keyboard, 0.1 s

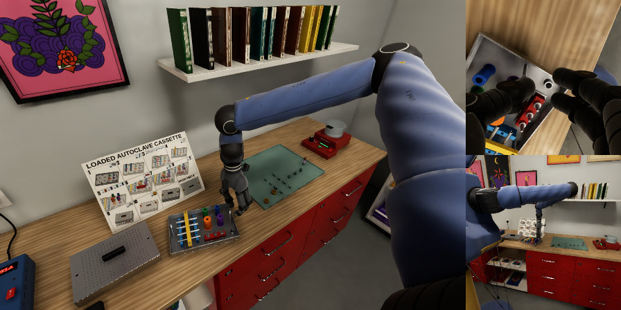R 8 640 546, 5 100 -6, 72 -8 -69, 18, tips 0 -21 176, 15 19 178, -15 20 178. Base. Camera 757, 0 59 81, 100 0 0

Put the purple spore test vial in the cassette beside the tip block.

> d20 r1 w20
